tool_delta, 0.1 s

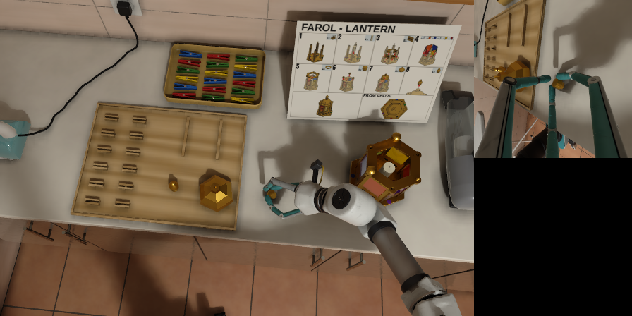R 85 1110 330, -55 77 33, 64 64 -41, 16, tips 0 -12 197, 15 6 198, -14 6 198. Base. Camera 2041, 0 93 36, 100 0 0

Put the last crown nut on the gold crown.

R501501497523501501485t500500500i492499498m507499498 B500500500
